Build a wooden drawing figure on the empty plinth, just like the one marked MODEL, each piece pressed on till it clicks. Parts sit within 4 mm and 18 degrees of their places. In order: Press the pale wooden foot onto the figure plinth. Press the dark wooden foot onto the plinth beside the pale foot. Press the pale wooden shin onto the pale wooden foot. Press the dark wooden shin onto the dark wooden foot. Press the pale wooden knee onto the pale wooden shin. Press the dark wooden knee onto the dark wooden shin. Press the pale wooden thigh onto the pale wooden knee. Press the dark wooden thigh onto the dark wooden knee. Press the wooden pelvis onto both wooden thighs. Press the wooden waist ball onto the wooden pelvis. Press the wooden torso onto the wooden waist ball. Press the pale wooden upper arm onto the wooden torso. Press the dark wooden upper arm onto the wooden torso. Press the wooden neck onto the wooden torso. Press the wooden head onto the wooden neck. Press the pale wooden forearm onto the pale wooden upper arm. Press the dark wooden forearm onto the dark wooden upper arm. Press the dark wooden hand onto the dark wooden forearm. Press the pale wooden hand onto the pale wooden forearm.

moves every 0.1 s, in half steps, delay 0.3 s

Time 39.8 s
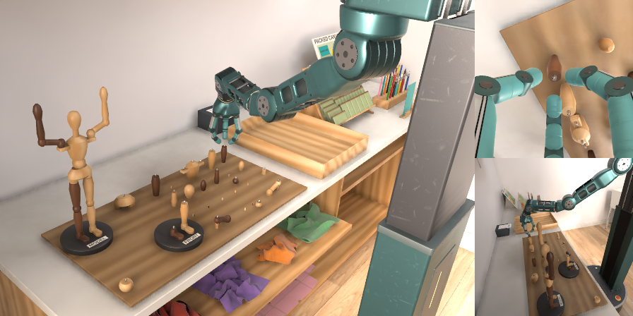C527 R504669613500600500500500400029t500477653i520512653m481511653e537607539

R497534500t500504500i497498500m503499500
R499522502t500506500i495497500m504497500
R500512500t500506500
Rt500506500i495497500m505497500
Rt500506500i495497500m505497500
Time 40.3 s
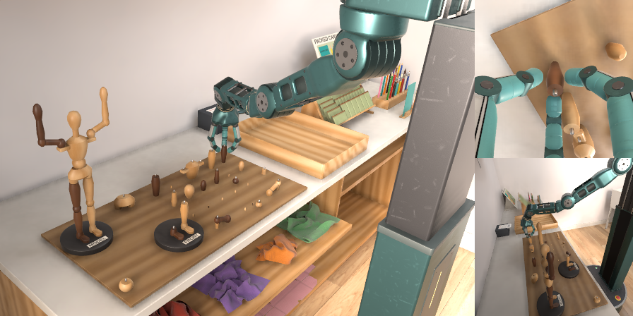C527 R503678613500600500500500400024t500480653i518510653m482510653e536604540

Rt500502499i498499499m502499499
Rt500507496i490494494m510495494
Rt500514492i482490488m517490489
R500496500t500518490i478487485m522488486
R500480500t500517491i479488487
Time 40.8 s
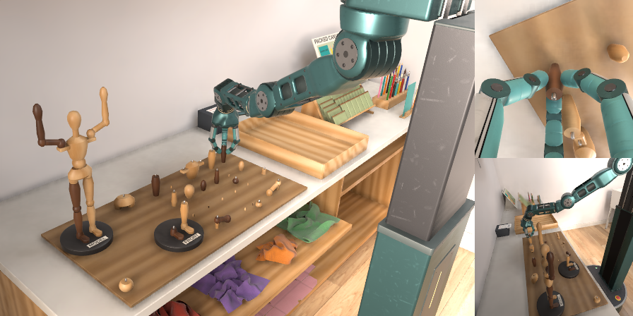C527 R503678613500600500500500400018t500484653i515509653m485509653e536604540

R497460498
R491438485500498500500
R481422470500496500500
R465418447
R453418430498496499500
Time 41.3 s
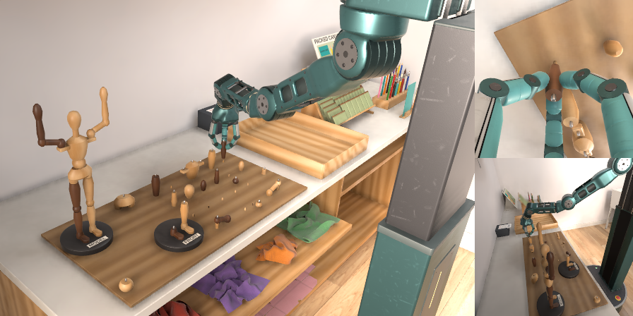C527 R502670612500600501501501400015t500485652i514508652m486508652e537608538

R447426415498494499500
R445436408497492500500
R445446401497492500500
R446454397498494499500
R449462394498494499500
